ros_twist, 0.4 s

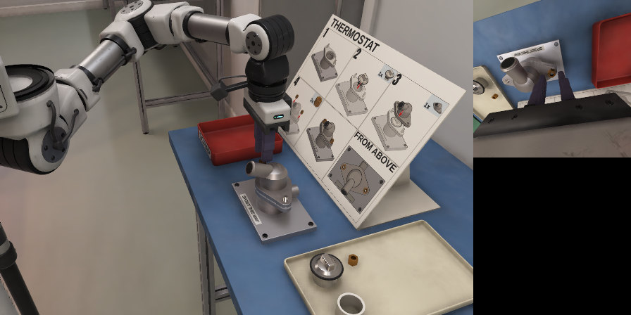R 625 -143 103, 0 0 -100, 21 98 0, 24. Camera 231 -688 568, 42 69 -58, 86 -52 0

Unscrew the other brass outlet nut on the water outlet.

twist: {linear: {x: -0.003, y: -0.001, z: -0.026}, angular: {x: 0.00, y: 0.00, z: 0.00}}
gripper: {position: 0.024}
